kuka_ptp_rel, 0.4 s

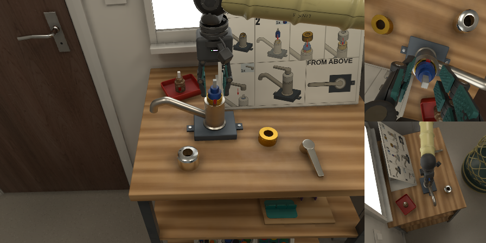R joints 106 26 86 82 104 95 -102, 828 -39 997, -1 -1 -100, 36 93 -1, 44. Torso joints 506. Camera 272 209 1450, 70 -19 -69, -33 -94 -7

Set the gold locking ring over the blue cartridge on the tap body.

PTP_REL {A1 3.45, A2 -0.30, A3 1.30, A4 -1.89, A5 2.44, A6 3.36, A7 -1.88}
GRIP(70.4)
